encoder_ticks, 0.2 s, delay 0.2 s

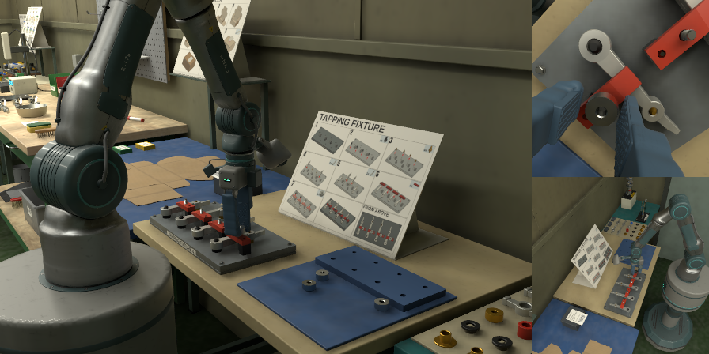R joints -9 22 131 -1 27 74, 419 62 68, -1 -1 -100, 90 43 -1, 35. Torso joints 225. Base. Camera -344 -984 560, 60 75 -28, 78 -63 -3
1943,2303,3541,2039,2353,2892,35,225,0,0,2048

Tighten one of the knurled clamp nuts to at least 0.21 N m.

1927,2292,3562,2048,2340,2261,35,225,0,0,2048
